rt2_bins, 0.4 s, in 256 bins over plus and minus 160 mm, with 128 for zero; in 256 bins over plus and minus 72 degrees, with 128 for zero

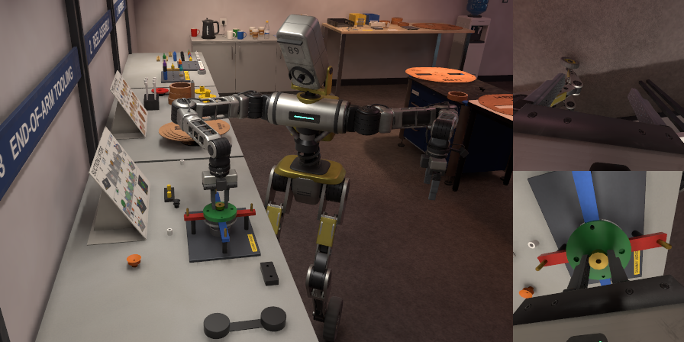R 460 -185 116, 0 -1 -100, -55 84 0, 31. L 199 470 187, 0 0 -100, 99 15 0, 110. Base. Camera 1658 371 877, -85 -30 -43, -35 94 2

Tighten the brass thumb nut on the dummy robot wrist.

0 128 128 128 128 128 79 255 128 128 128 128 128 128 0 128 128 128
